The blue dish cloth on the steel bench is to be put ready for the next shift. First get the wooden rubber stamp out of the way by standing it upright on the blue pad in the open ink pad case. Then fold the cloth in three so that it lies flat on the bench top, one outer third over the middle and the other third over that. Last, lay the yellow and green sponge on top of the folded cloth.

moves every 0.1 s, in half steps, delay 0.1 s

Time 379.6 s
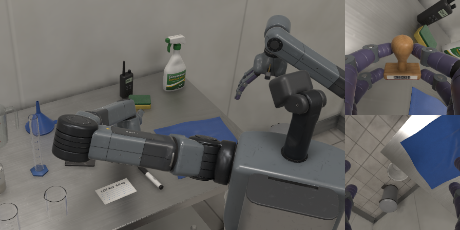C537 R598754617500600500403500524151t522413676i522587676m478587676r478413676e684734569 L476808643491554584555433549022t522520676i522478676m478462676r478538676e453714503

R501528499e500530500 Le506510491
R501528499e500530500 Le508508491
R500530500e500530500 Le508508491
R501532501e500532500 Le508510491
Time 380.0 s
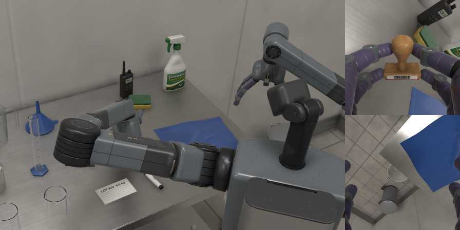C537 R598760617500600500403500524151t522413676i522587676m478587676r478413676e684739569 L476809643491554584555433549022t522520676i522478676m478462676r478538676e454716502

R500534500e500534500 Le510508490
R501534499e500536500 Le511508491
R501532499e500534500 Le513506493
R500534500e500534500 Le513506493
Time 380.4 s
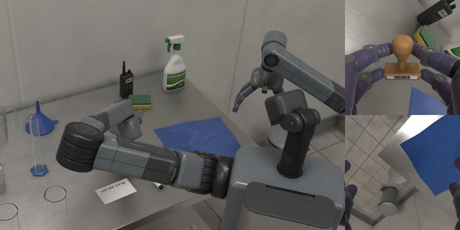C537 R598769617500600500403500524151t522413676i522587676m478587676r478413676e684748569 L476808643491554584555433549022t522520676i522478676m478462676r478538676e457718500

R500536500e500536500 Le514506491
R500536500e500536500 L500498500e515504493
R500534500e500536500 Le517502494
R501534499e500534500 Le520502494
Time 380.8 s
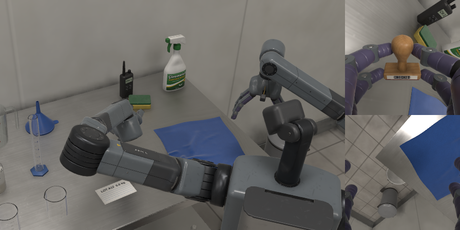C537 R598777617500600500403500524151t522413676i522587676m478587676r478413676e684756569 L477808643491554584555433549022t522520676i522478676m478462676r478538676e460719498

R501534499e500534500 Le521500496
R500534500e500534500 Le523498497
R500534500e500534500 Le523498497
R500532500e500534500 Le524496498
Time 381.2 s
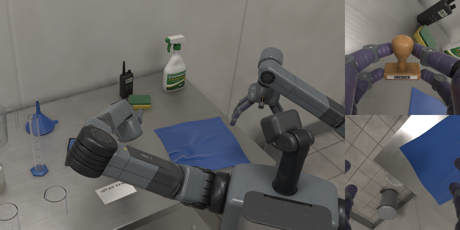C537 R598785617500600500403500524151t522413676i522587676m478587676r478413676e684764569 L476808643491554584555433549022t522520676i522478676m478462676r478538676e465719497

R500530500e500532500 Le527494501
R501530499e500530500 Le530492501
R501530499e500530500 Le531490503
R500526500e500528500 Le533488504
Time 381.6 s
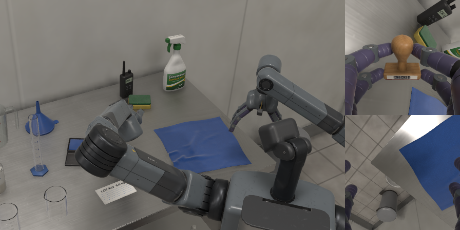C537 R598790617500600500403500524151t522413676i522587676m478587676r478413676e684769569 L476808643491554584555433549022t522520676i522478676m478462676r478538676e470718497

R500524500e500524500 Le535486507
R500524500e500524500 Le537484508
R501522499e500522500 L500500500e523500500
R501520499e500520500 Le506518489
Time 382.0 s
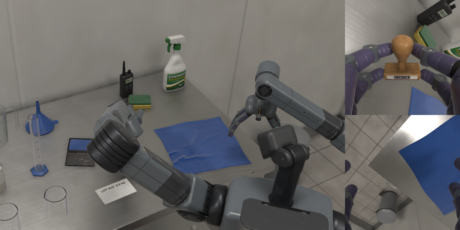C537 R598797617500600500403500524151t522413676i522587676m478587676r478413676e684776569 L477808643491554584555433549022t522520676i522478676m478462676r478538676e478715498

R500518500e500518500 Le497526486
R499516499e500516500 Le494524486
R500514500e500512500 Le494522489
R501510501 Le493522490
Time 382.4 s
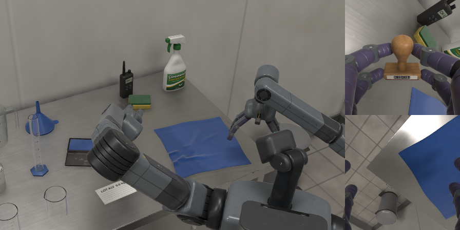C537 R598800617500600500403500524151t522413676i522587676m478587676r478413676e684780569 L476808643491554584555433549022t522520676i522478676m478462676r478538675e478721495

R500508500 Le493520490
R499506499
R501504499 Le497508497
hold
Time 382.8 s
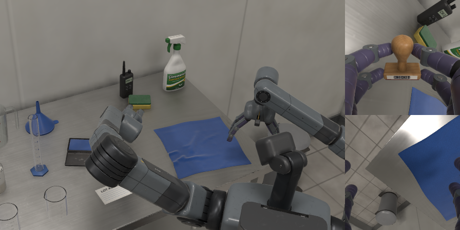C537 R598802617500600500403500524151t522413676i522587676m478587676r478413676e684781569 L476808643491554584555433549022t522520676i522478676m478462676r478538675e477723494

hold
hold
L490502493500500508500e503498497
R500500500 L479502487499500518500e503502491
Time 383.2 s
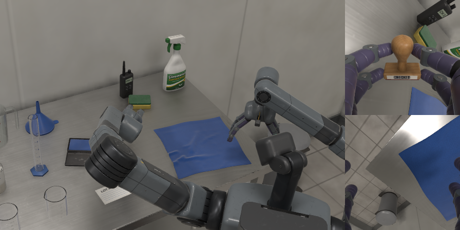C537 R598802617500600500403500524151t522413676i522587676m478587676r478413676e684781569 L475809642489553584557434549022t522520676i522478676m478462676r478538675e477724493

L470498482497500523500e494514480
L463498481499498524500e484528470
L457496478499498527500e477542463
L453496476497498531500e474552461
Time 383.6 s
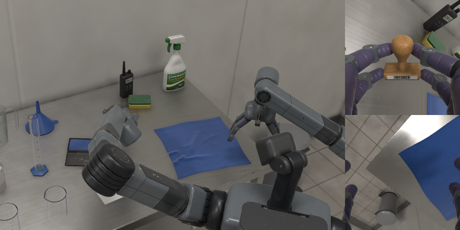C537 R598802617500600500403500524151t522413676i522587676m478587676r478413676e684781569 L467808638479551583568446550022t522520676i522478676m478462676r478538675e474729487

L449498475497498534500e476556459
L445500474497498534500e477558461
L446500475497498534500e478558462
L447498476497498534500e481560465
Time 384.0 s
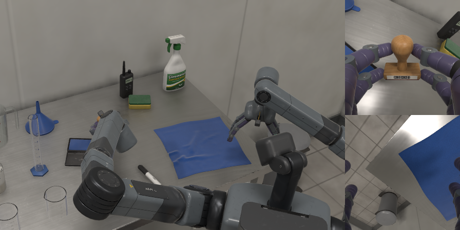C537 R598802617500600500403500524151t522413676i522587676m478587676r478413676e684781569 L455808633466545583579467551022t522520676i522478676m478462676r478538675e469742478

L450500476497498531500e488552469
L453500476497498531500
L457500478499498530500
L463500481499498527500
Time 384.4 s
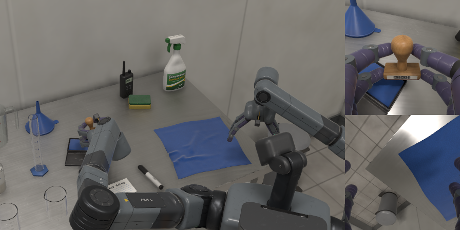C537 R598802617500600500403500524151t522413676i522587676m478587676r478413676e684781569 L443807627456537582585487551022t522520676i522478676m478462676r478538675e468750472

L469500483499498524500
L474502486499498518500e497526486
L486500492500500511500
hold
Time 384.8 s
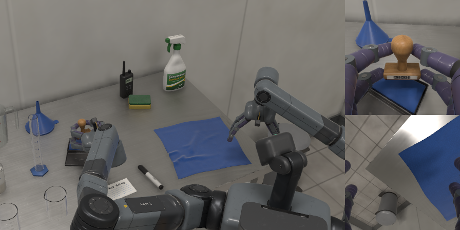C537 R598802617500600500403500524151t522413676i522587676m478587676r478413676e684781569 L438807625451531581585499552022t522520676i522478676m478462676r478538675e468753470

L500500500499498501500
hold
hold
L500508497
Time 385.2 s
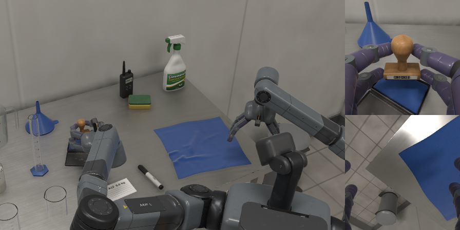C537 R598802617500600500403500524151t522413676i522587676m478587676r478413676e684781569 L438808625450531581585500552022t522520676i522478676m478462676r478538675e468754470

L500518497
L500524497
L500526500
L500524500
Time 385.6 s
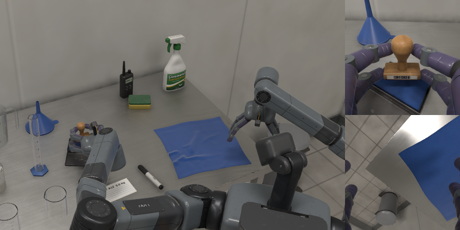C537 R598802617500600500403500524151t522413676i522587676m478587676r478413676e684781569 L437813624450531581585500552022t522520676i522478676m478462676r478538675e466757470

L500518500
L500510500
hold
hold
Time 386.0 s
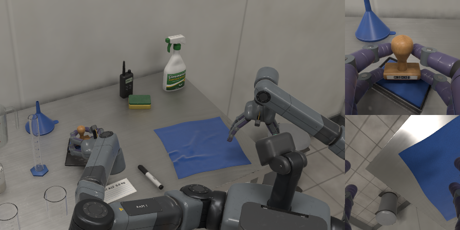C537 R598802617500600500403500524151t522413676i522587676m478587676r478413676e684781569 L437815624450531581585500552022t522520676i522478676m478462676r478538675e466758471

hold
L500502500
L500504500
L500504500
L501506499
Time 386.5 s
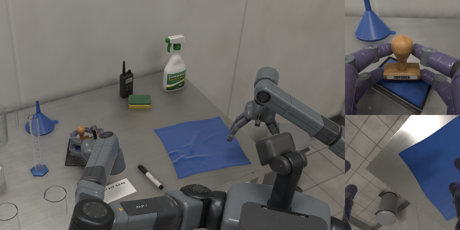C537 R598802617500600500403500524151t522413676i522587676m478587676r478413676e684781569 L437816624450531581585500552022t522520676i522478676m478462676r478538675e465759471

L501506499
L500504500
L500504500
L500506500
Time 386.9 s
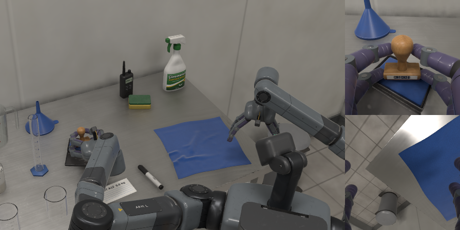C537 R598802617500600500403500524151t522413676i522587676m478587676r478413676e684781569 L437817624450531581585500552022t522520676i522478676m478462676r478538675e465759471

L500506500
L501506499
L501498499
L500498500
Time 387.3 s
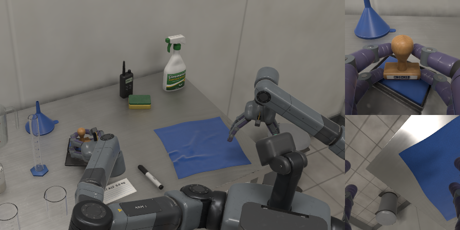C537 R598802617500600500403500524151t522413676i522587676m478587676r478413676e684781569 L437818624450531581585501552022t522520676i522479675m478462676r478538675e465760471

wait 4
Lt500495498i500506498m500508499r500493499
Lt500499500i500501500m500501500r500499500
Lt500501500i500499500m500499500r500501500
Lt500503500i500498500m500498500r500503500
Lt500504500i500497500m500497500r500504500
Lt500511500i500489500m500493500r500507500
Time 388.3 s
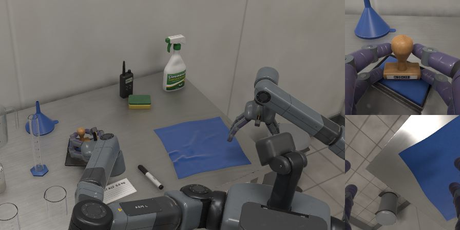C537 R598802617500600500403500524151t522413676i522587676m478587676r478413676e684781569 L437818624450531581585500552026t522522676i522477676m478460676r478540676e465760471

Lt500520500i500481500m500486500r500514500
Lt500522500i500479500m500484500r500516500
Li500485500m500490500r500510500
Lm500498500r500502500
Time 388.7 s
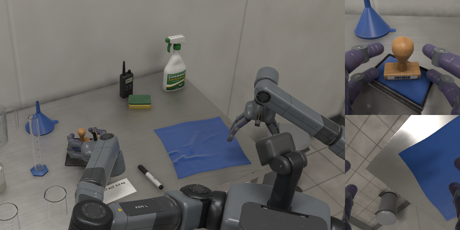C537 R598802617500600500403500524151t522413676i522587676m478587676r478413676e684781569 L437818624450531581585500552063t522542676i522459676m478447676r478553676e465760471

Lm500504500r500496500
Lm500506500r500494500
Lm500506500r500493500
hold
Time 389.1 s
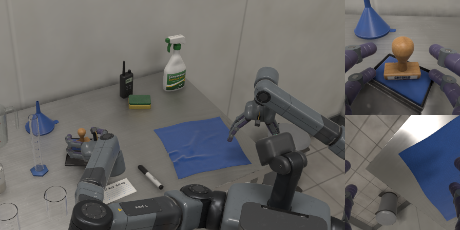C537 R598802617500600500403500524151t522413676i522587676m478587676r478413676e684781569 L437818624450531581585500552077t522548676i522452676m478448676r478552676e465760471

hold
hold
R500498500 L500498500
R500490500e500490500 L500490500e500490500
R500478500e500478500 L500478500e500478500
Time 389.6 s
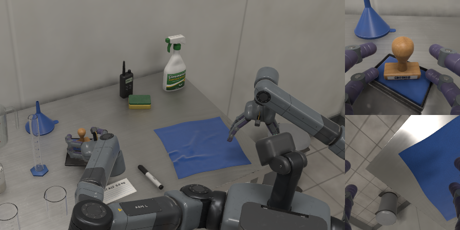C537 R598801617500600500403500524151t522413676i522587676m478587676r478413676e684780569 L437817624450531581585500552077t522549676i522452676m478451676r478549676e465759471

R501466499e500468500 L501466499e500466500
R501458499e500460500 L501458499e501458499
R500450500e497456500 L500450500e503454497
R500454500e499458501 L500454500e501458499
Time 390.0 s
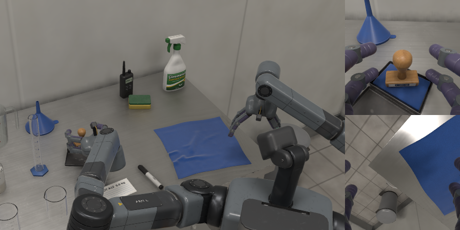C537 R598793617500600500403500524151t522413676i522587676m478587676r478413676e684772569 L437809624450531581585500552077t522549676i522452676m478451676r478549676e465750471

R500458500e500458500 L500458500e501458499
R500464500e500462500 L500462500e500462500
R500462500e500464500 L500462500e500462500
R501464499e500464500 L501462501e500464500
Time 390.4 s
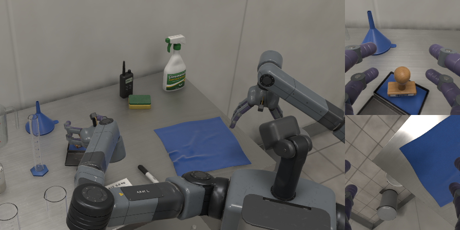C537 R598783617500600500403500524151t522413676i522587676m478587676r478413676e684763569 L437799624450531581585500552077t522549676i522452676m478451676r478549676e465741471

R501468499e501468499 L501468499e500468500
R500468500e500468500 L501468499e499468499
R500460500e500460500 L500460500e500462500
R500460500e500460500 L500460500e500462500
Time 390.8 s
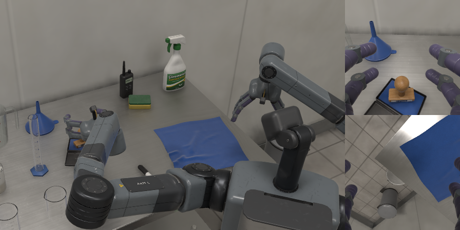C537 R598776617500600500403500524151t522413676i522587676m478587676r478413676e684755569 L437792624450531581585500552077t522549676i522452676m478451676r478549676e465733471

R500462500e500464500 L500462500e500462500
R500466500e500466500 L500466500e500464500
R500468500e500466500 L500468500e500466500
R501468499e500466500 L500466500e499468499
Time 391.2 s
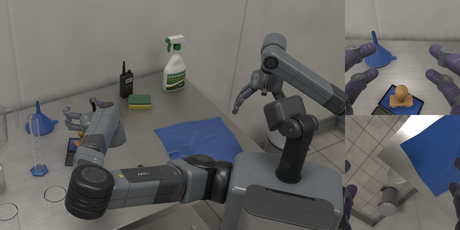C537 R598767617500600500403500524151t522413676i522587676m478587676r478413676e684747569 L437783624450531581585500552077t522549676i522452676m478451676r478549676e465725471

R501462499e500462500 L501460499e499462499
R500460500e500460500 L501460499e500458500
R500466500e501462499 L500466500e499464501
R500476500e503470500 L501476501e496472501
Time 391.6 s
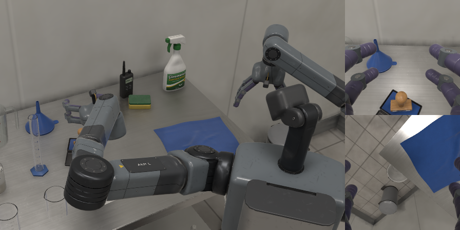C537 R598759617500600500403500524151t522413676i522587676m478587676r478413676e684738569 L437775624450531581585500552077t522549676i522452676m478451676r478549676e465717471

R500486500 L500488500
hold
hold
hold
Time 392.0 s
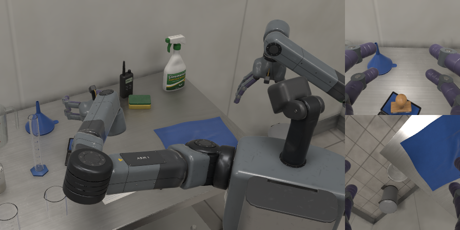C537 R598757617500600500403500524151t522413676i522587676m478587676r478413676e684736569 L437773624450531581585500552077t522549676i522452676m478451676r478549676e465715471

hold
R499500499t500501500i500499500m500499500r500501500 L503498500t500499500i500501500r500499500
R487506496500496500500t500509500i500491500m500491500r500509500e501484499 L514498508493502496500t500491500i500509500m500509500r500491500
R476514493500492500500t500512500i500488500m500488500r500512500e497470500 L527500515487502493500t500488500i500512500m500512500r500488500
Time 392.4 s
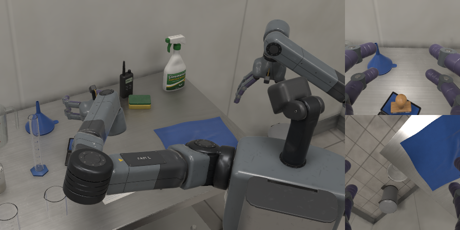C537 R597757617500600500403500522149t522416676i522584676m478584676r478416676e684735569 L439773625451533581586500552072t522546676i522454676m478453676r478547676e465713472

R470518493500492500500t500510500i500489500m500489500r500511500e494468500 L534502519483502492500t500488500i500512500m500512500r500488500
R465522493500490500500t500507500i500489500m500489500r500510500e492470500 L540502522482504490500t500488500i500512500m500512500r500488500
R460524492500488500500t500505500i500489500m500489500r500511500e487468502 L547502526480504489500t500488500i500512500m500513500r500488500
R457526489501488501500t500505500i500489500m500489500r500511500e484470502 L550504529477504489500t500499500i500502500m500502500r500498500
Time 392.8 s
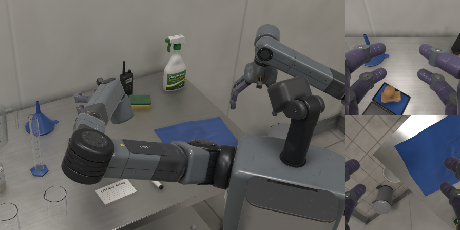C537 R589762615501600500401501515121t522428676i522568676m478568676r478431676e682728569 L448774630455548576586501550040t522529676i522470676m478469676r478531676e464704481

R453528488501488501500t500506500i500489500m500489500r500511500e483464500 L554508531476504487500t500495499i500507498m500507498r500493498
R450532488500488500500t500508500i500489500m500489500r500511500e475474503 L555510529476504487500t500496500i500504500m500504500r500496500
R448534488499488501500t500508500i500489500m500489500r500511500 L555512529476504487500m500505500
R446538486500486503500t500509500i500489500m500489500r500511500 L560516531474504486500t500499500i500500501m500501500r500500501
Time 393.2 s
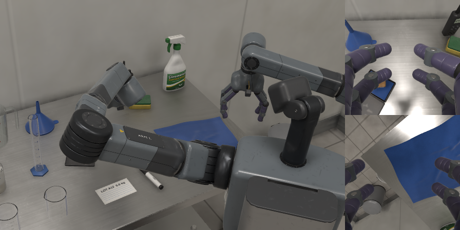C537 R578770612501600500400501505098t522437676i522555676m478555676r478445676e675723570 L460777636462565566588503548030t522524676i522475676m478474676r478526676e461701494

R446540486501486501500t500509500i500489500m500489500r500511500 L563518531473506488500t500496499i500506499m500506499r500494499
R445544485500486500500t500509500i500488500m500488500r500512500 L567522529472506486500t500499500i500501500m500501500r500498500
R443546484500486500500t500509500i500488500m500488500r500512500e459512510 L568524528472504486500t500501500
R442550482501484501500t500510500i500488500m500488500r500512500 L570526526472504486500
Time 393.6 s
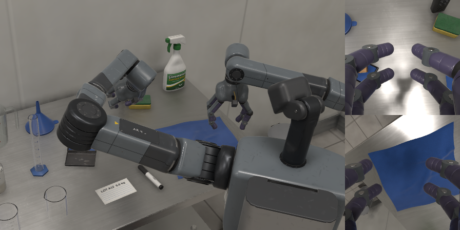C537 R565779609501600500400501494072t522449676i522540676m478540676r478459676e666727573 L475782642472581551590504544027t522523676i522477676m478477676r478523676e455707512

R442550485501486501500t500512500i500487500m500487500r500513500 L571530522473504485500
R445548485500486500500t500512500i500487500m500487500r500513500 L572534518474504486500
R446546484500486503500t500513500i500494500m500494500r500506500 L569538515473504488500
R449548483500486503500t500513499i500495499m500495499r500505499 L567542515474504489500
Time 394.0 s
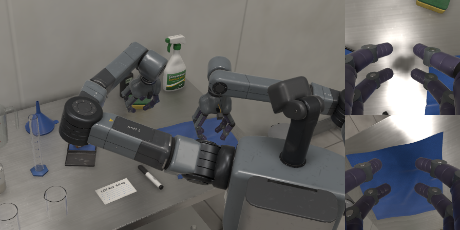C537 R552790606500600500402500483043t522465676i522526676m478526676r478473676e656732575 L491790646483593533592503540029t522524676i522476676m478476676r478524676e453722531

R450550482501486501500t500502499i500497499m500497499r500503499 L564544515476504487500
R452550481501488501500t500507498i500485496m500485496r500515496 L558544515477504489500
R453548482501488501500t500503500i500499500m500499500r500501500e460516500 L551546514479504490500
R460544486500488500500i500503501m500503501e462524499 L545546511480502489500
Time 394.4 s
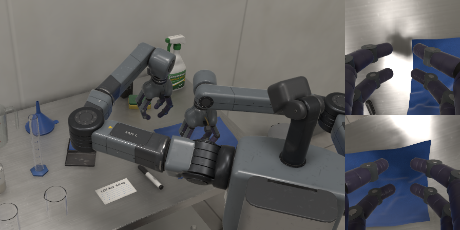C537 R541802602500600500404500473025t522474675i522518674m478518674r478482674e647736575 L505801648492599515593501537029t522524676i522476676m478476676r478524676e456744547

R466542486500490500500i500505501m500505501r500496501 L538544510482502490500
R473542490501492501500t500502501i500503501m500503501r500497501 L530542510483502492500
R479540493501494501500 L521538510486502494500
R484538496501494501500t500502500 L518540507491502497500
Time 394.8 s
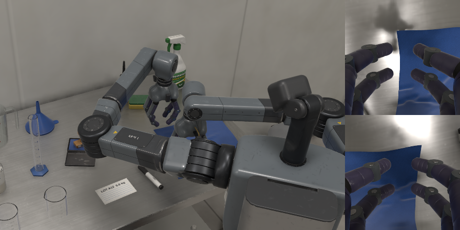C537 R535811600500600500406500466029t522475676i522523676m478524676r478477676e640741575 L512811650499600502594500535029t522524676i522476676m478476676r478524676e462757556

R489534497 L516538504
R491526497 L511532500500500500500
R497516497 L507518499
hold
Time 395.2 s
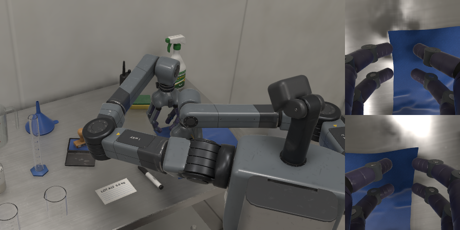C537 R533817599500600501406500465029t522476676i522524676m478524676r478476676e638744574 L514818651500600500594500535029t522524676i522476676m478476676r478524676e464760558

hold
hold
hold
R500506500 L501508501
R501516501 L501516501
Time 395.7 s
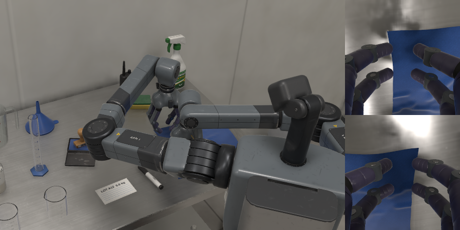C537 R533818599500600501406500465029t522476676i522524676m478524676r478476676e638744574 L514818651500600500594500535029t522524676i522476676m478476676r478524676e464760558

R500524503 L504522501499500499500
R501526504 L503526503
R500522503499500501500 L501524501
R500516503 L501518501
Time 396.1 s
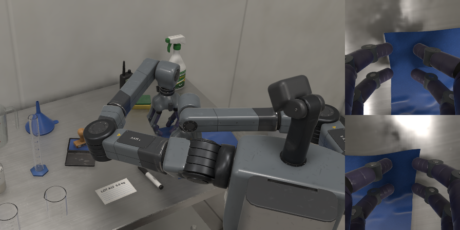C537 R533823600500600500406500465029t522476676i522524676m478524676r478476676e638747574 L515823651500600500594500535029t522524676i522476676m478476676r478524676e464762558

R501508501 L501510501
hold
hold
hold
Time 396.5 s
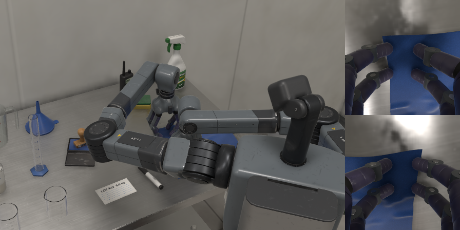C537 R533825600499600500406499465029t522476676i522524676m478524676r478476676e638748574 L515825651500600500594500535029t522524676i522476676m478476676r478524676e465762558

R500500500
hold
R501502499 L500502500
R501504499 L500504500
R500504500 L501504499
R500504500 L501506499
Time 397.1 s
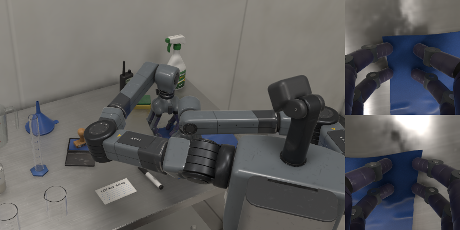C537 R533825600499600500406499465029t522476676i522524676m478524676r478476676e638748574 L515825651500600500594500535029t522524676i522476676m478476676r478524676e465762558

R500506500
hold
R500506500
Ri500501500 Lr500501500
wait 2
Rt500505500i500495500m500495500r500505500 Lt500496500i500504500m500504500r500496500
L500506500
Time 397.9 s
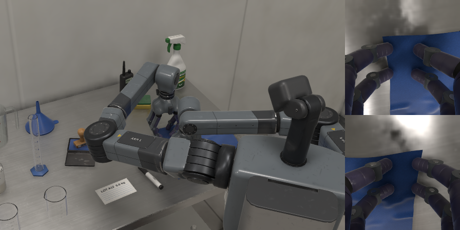C537 R533825600499600500406499465028t522476676i522524676m478524676r478476676e638748574 L515826651500600500594500535028t522524676i522476676m478476676r478524676e465762558

Rt500505500m500495500r500505500 Lt500496500i500504500m500504500r500496500
Rt500504500i500496500m500495500r500505500 Lt500496500i500504500m500504500r500496500
Rt500504500i500496500m500495500r500505500 Lt500496500m500504500r500496500
Rt500504500i500496500m500495500r500505500 L500506500t500496500i500503500m500504500r500496500
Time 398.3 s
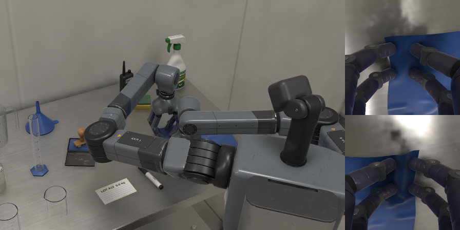C537 R533825600499600500406499465015t522483675i522518676m478517676r478483676e638748574 L515826651500600500594500535017t522518676i522482675m478482675r478518675e465762558

Rt500504500i500496500m500495500r500505500 Lt500496501i500503501m500504501r500496501
Rt500504500i500496500m500495500r500504500 Lt500496501i500503501m500504501r500496501
Ri500496500m500495500r500504500 L500508500t500496500i500504500m500504500r500496500
Rt500503500i500496500m500495500r500504500 L500508500t500495500i500505500m500505500r500495500
